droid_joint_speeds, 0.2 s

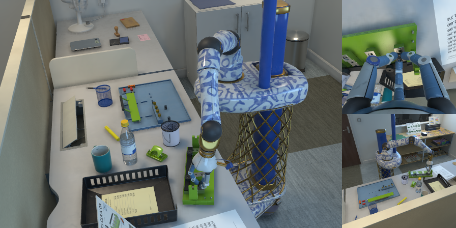R joints -56 66 16 67 -31 53 50, 344 509 74, 15 -9 -99, 83 55 7, 10, tips 0 -12 146, 11 7 146, -12 7 146. Torso joints 593. Base. Camera 635 1588 1106, -15 -83 -54, -97 22 -6

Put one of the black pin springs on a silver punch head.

[-0.05, 0.06, -0.04, -0.07, -0.03, 0.05, 0.03, 1.00, 0.000, 0.000, 0.000, 0.000, 0.000, 0.000, 0.000, 0.000, 0.000, 0.000, 0.000, 0.000, 0.00]
